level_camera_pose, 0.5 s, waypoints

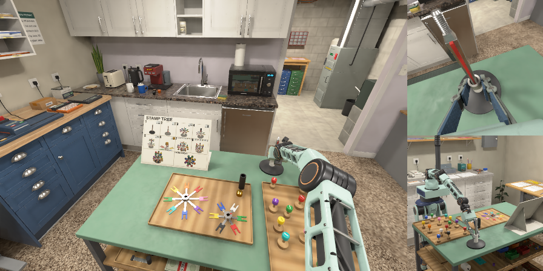R 407 657 830, 19 71 68, 96 0 -28, 29. Base. Head 11 31. Camera 731, 0 51 86, 100 0 0
R602664458519571568596500472029 B500500500 E500500

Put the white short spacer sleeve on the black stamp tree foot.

R602666458519571568596500472024
